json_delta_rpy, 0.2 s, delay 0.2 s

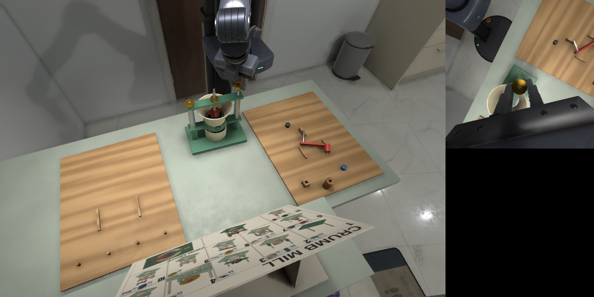R 497 -187 1075, -19 21 -96, 73 69 0, 29. Base. Camera 1036 -458 1582, -53 22 -82, 37 93 0

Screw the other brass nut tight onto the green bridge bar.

{"arm": {"position": {"x": 0.0, "y": 0.1, "z": -0.4}, "rotation": {"roll": 0.1, "pitch": 0.0, "yaw": 0.2}, "grip": 0.21}}
